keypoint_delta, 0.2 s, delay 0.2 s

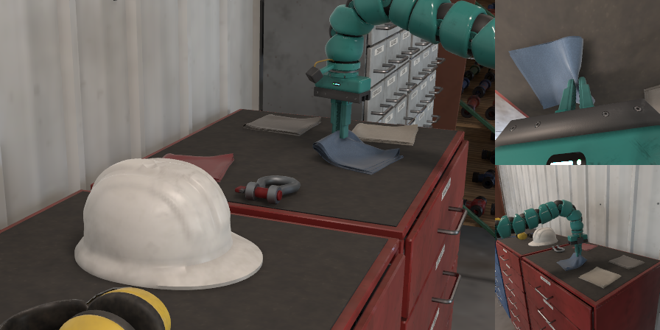R 200 404 1577, 0 100 2, -79 -1 61, 8. Camera 458, 0 29 96, 100 -1 0

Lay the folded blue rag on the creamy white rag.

R524407522482500525487495515
